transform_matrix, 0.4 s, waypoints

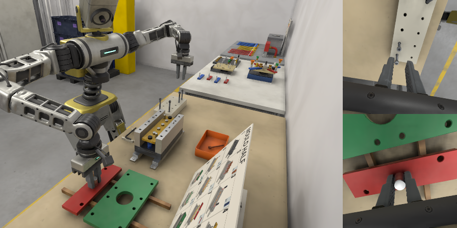R 397 -419 891, 0 0 -100, 6 -100 0, 19. L 351 283 1046, 0 0 -100, -100 -3 0, 22. Base. Camera 832 -778 1436, -39 79 -47, 88 47 6
right matrix: 0.998 0.060 0.001 0.397 0.060 -0.998 -0.002 -0.419 0.001 0.002 -1.000 0.891; gripper: 0.019
left matrix: 0.029 -1.000 0.001 0.351 -1.000 -0.029 0.004 0.283 -0.004 -0.001 -1.000 1.046; gripper: 0.022
base: 0.000 0.000 0.000

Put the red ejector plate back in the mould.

right matrix: 0.998 0.059 0.001 0.398 0.059 -0.998 -0.002 -0.416 0.001 0.002 -1.000 0.931; gripper: 0.008
left matrix: 0.029 -1.000 -0.001 0.351 -1.000 -0.029 0.005 0.283 -0.005 0.000 -1.000 1.046
